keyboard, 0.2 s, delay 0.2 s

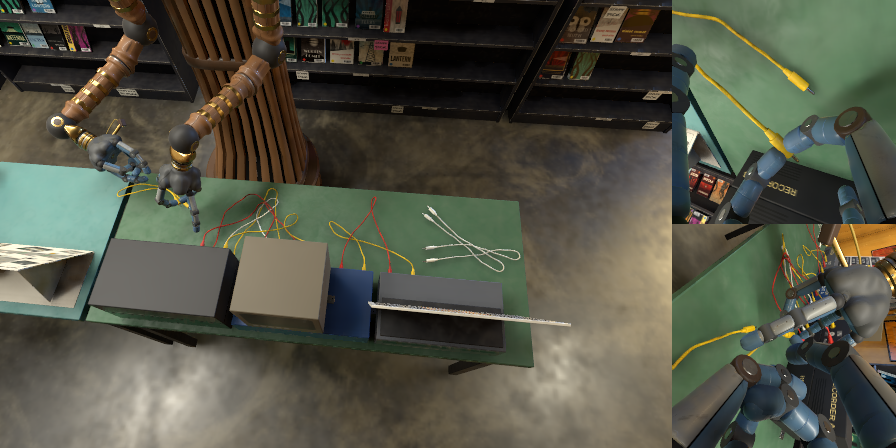R -665 1125 702, 83 40 -39, -17 -49 -86, 0, tips 0 17 152, 17 0 179, 0 -24 111, -17 0 179. L -559 1181 619, -37 89 -26, 68 45 58, 5, tips 0 13 161, 120 0 176, 0 -12 161, -116 0 177. Base. Camera 2061, -2 91 41, 100 3 0

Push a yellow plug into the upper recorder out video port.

R> d19 f8 s9 thumb 0 0 2 L> d3 r1 w2 k4 e5 j3 x5
